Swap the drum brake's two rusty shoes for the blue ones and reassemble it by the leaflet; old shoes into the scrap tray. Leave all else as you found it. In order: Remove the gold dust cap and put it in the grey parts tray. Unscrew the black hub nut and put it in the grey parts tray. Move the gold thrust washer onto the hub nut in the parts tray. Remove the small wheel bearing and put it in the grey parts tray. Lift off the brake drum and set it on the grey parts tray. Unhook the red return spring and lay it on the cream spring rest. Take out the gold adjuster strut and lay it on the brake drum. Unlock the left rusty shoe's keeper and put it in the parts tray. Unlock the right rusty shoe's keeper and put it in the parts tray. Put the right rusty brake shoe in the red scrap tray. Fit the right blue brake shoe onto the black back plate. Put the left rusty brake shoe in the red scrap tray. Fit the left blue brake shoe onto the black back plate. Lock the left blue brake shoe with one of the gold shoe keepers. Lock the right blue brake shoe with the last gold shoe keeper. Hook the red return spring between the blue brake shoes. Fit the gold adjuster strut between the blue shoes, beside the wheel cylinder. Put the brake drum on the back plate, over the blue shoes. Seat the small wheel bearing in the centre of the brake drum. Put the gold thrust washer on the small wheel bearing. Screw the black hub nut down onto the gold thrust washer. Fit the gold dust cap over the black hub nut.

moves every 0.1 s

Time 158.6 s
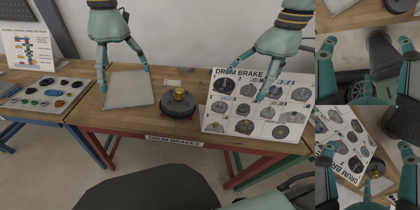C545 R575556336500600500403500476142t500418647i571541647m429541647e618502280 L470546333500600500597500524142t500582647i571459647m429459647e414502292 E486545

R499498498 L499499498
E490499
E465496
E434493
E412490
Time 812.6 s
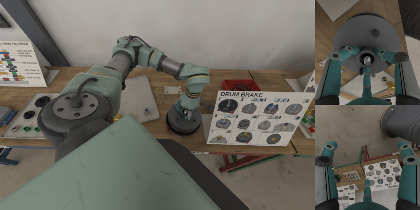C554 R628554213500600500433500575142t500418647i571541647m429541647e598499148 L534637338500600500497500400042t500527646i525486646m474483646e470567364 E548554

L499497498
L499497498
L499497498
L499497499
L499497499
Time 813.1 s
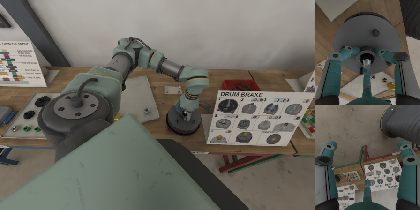C554 R628554213500600500433500575142t500418647i571541647m429541647e598499148 L534639338499600500497500400042t500527646i525486646m474483646e470568364 E548554

L499497499
L500497498
L500496498
L500498498
L499500499
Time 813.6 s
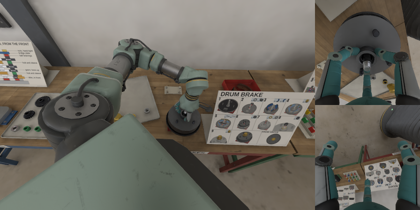C554 R628554213500600500433500575142t500418647i571541647m429541647e599499148 L534640338500600500497500400042t500527646i525486646m474483646e470569364 E548554

L500492499
hold
L500492499
hold
hold
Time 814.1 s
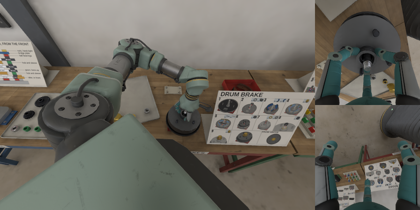C554 R628554213500600500433500575142t500418647i571541647m429541647e599499148 L534640338499600500497500400042t500527646i525486646m474483646e470569364 E548554

hold
hold
L499492498
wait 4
L499493498
L499495498
L499496498
L499497498
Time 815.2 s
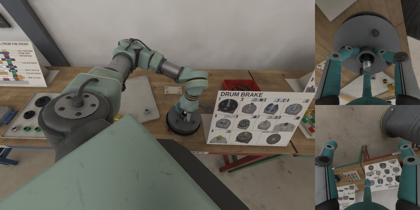C554 R628554213500600500433500575142t500418647i571541647m429541647e599499148 L534640338500600500497500400042t500527646i525486646m474483646e470569364 E548554

L499498498
hold
L499499498
L499500498
L500501498
hold
L499502498
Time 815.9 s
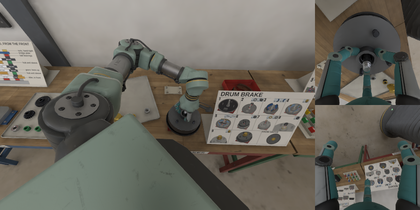C554 R628554213500600500433500575142t500418647i571541647m429541647e599499149 L535640338500600500497500400042t500526646i525485646m474483646e471569364 E548554

L499503499
L499504499
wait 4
L498503498
hold
hold
L499492499500500500500
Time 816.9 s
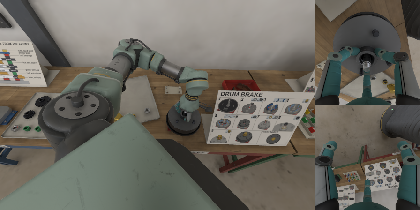C554 R628554214500600500433500575142t500418647i571541647m429541647e599499149 L534640338500600500497500400042t500526646i525485646m474483646e470569364 E548554

hold
hold
hold
L498491498
hold
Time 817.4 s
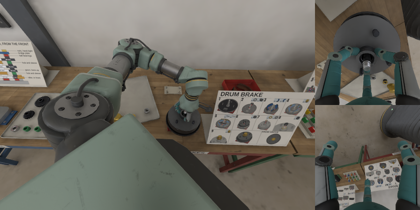C554 R628554213500600500433500575142t500418647i571541647m429541647e598499148 L534640338500600500497500400042t500527646i525486646m474483646e470569364 E548554

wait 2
Lt500465479i459523468m542527467
L499498499t500482492i477513489m523515489
Lt500501500i500500501m500500501
Lt500501500i501499500m499499500
Lt500502500i502499500m498499500
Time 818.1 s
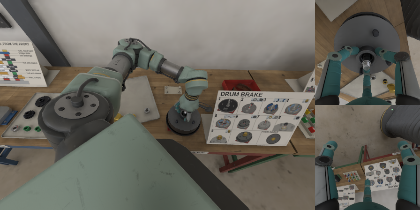C554 R628554213500600500433500575142t500418647i571541647m429541647e599499149 L534640338500600501497501400047t500529646i527484647m472481647e470569365 E548554

L499500499t500503500i502499499m498499499
Lt500506500i504498499m497499499
Lm497500499
hold
Lt500502500i501499500m500501500
Lm501501500
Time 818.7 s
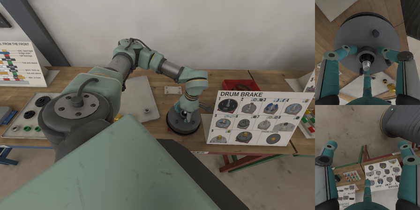C554 R628554213500600500433500575142t500418647i571541647m429541647e599499149 L534640338500600500497500400056t500536646i531482646m468481646e470569364 E548554

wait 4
L499499500
L499499501
hold
hold
hold
L498497500
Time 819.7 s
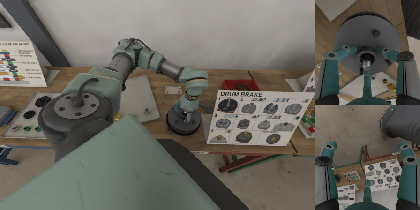C554 R628554213500600500433500575142t500418647i571541647m429541647e599499149 L534640338500600500497500400056t500536646i531482646m469481646e470569364 E548554

L497492501
L495479501
L492467503
L484466506500500500500
L474473510
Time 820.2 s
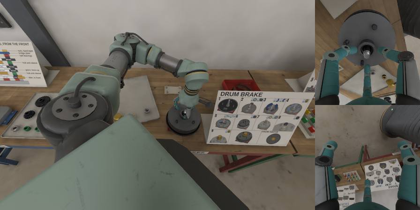C554 R628554213500600500433500575142t500418647i571541647m429541647e599499149 L531631339500600500497500400056t500536646i531482646m469481646e467563366 E548554

L466486515
L461496518
L459503519
L458505518
L458505517
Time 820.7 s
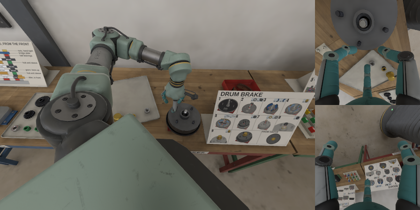C554 R628554213500600500433500575142t500418647i571541647m429541647e599499149 L516629347500600500497500400056t500536646i531482646m469481646e448560365 E548554

L458505516
L458506516
L458508516
L460513515
L463518514
